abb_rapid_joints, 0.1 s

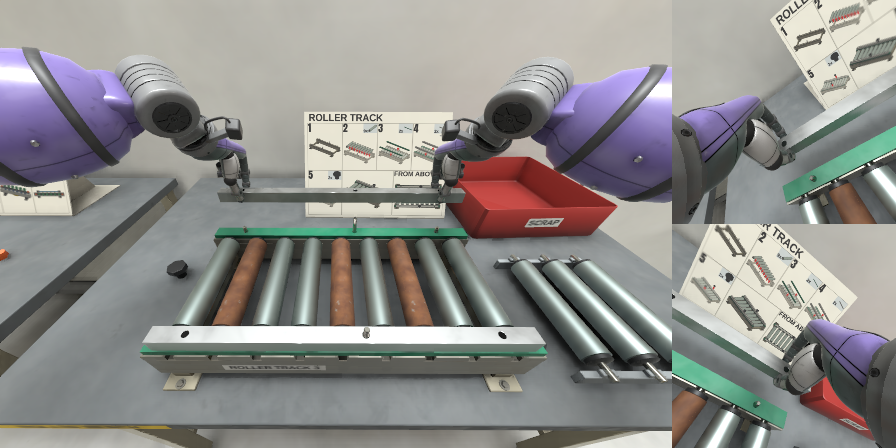R joints 126 52 -81 99 -114 76 -132, 615 -219 966, 0 0 -100, 100 0 0, 7, tips 15 31 124, 15 62 125, 6 45 63, -10 43 56. L joints 137 50 -95 99 71 -70 53, 615 202 968, 0 0 -100, -100 0 0, 7, tips 16 -32 124, 17 -62 125, 6 -45 63, -10 -43 56. Torso joints 324. Base. Head 0 39. Camera 200 0 1216, 78 0 -63, 0 -100 0
T_ROB_R: MoveAbsJ [126.1,52.1,-80.7,98.9,-113.6,75.7,-132.0], vmax, fine, tool0;
T_ROB_R: g_MoveTo 6.9;
T_ROB_R: Set_thumb [15.0,31.2,123.9];
T_ROB_R: Set_index [15.3,61.6,125.3];
T_ROB_R: Set_middle [6.5,44.6,62.8];
T_ROB_R: Set_ring [-10.1,43.0,55.7];
T_ROB_L: MoveAbsJ [137.0,50.2,-95.4,99.0,70.9,-69.9,52.9], vmax, fine, tool0;
T_ROB_L: g_MoveTo 6.7;
T_ROB_L: Set_thumb [16.4,-32.0,124.0];
T_ROB_L: Set_index [17.3,-62.5,125.2];
T_ROB_L: Set_middle [6.1,-45.0,62.9];
T_ROB_L: Set_ring [-10.2,-43.1,55.7];
Set_torso [324.4];
Set_base [0.0,0.0,0.0];
Set_head [0.0,38.9];

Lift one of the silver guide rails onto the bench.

T_ROB_R: MoveAbsJ [125.7,48.6,-80.7,91.9,-113.8,73.9,-135.2], vmax, fine, tool0;
T_ROB_R: g_MoveTo 0.0;
T_ROB_R: Set_thumb [18.7,60.8,111.1];
T_ROB_R: Set_index [21.5,31.6,111.4];
T_ROB_R: Set_middle [6.4,44.7,62.7];
T_ROB_R: Set_ring [-10.1,42.2,56.5];
T_ROB_L: MoveAbsJ [135.6,46.7,-94.8,92.0,71.2,-68.1,49.6], vmax, fine, tool0;
T_ROB_L: g_MoveTo 0.0;
T_ROB_L: Set_thumb [19.0,-61.0,111.9];
T_ROB_L: Set_index [20.4,-34.1,112.1];
T_ROB_L: Set_middle [6.1,-44.5,63.2];
T_ROB_L: Set_ring [-10.2,-43.2,55.6];
Set_base [-0.1,0.0,0.0];
